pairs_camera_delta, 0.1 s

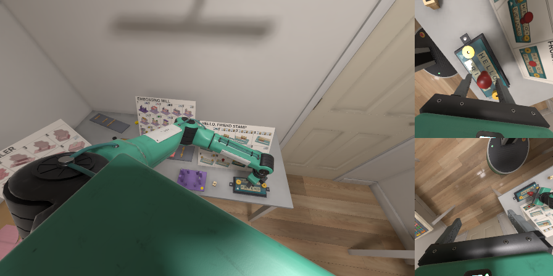R 529 177 282, 0 62 78, -88 -38 30, 110. L 247 242 758, 0 63 78, 75 -51 42, 56. Base. Head 29 52. Camera 827, 0 -62 -78

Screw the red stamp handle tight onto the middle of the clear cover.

R: position x=+0 y=+0 z=+0 | L: position x=+0 y=-18 z=-22 rotation rx=-0.1 ry=-0.2 rz=-0.2 | base forward=+0 left=+0 turn_left=+0.0
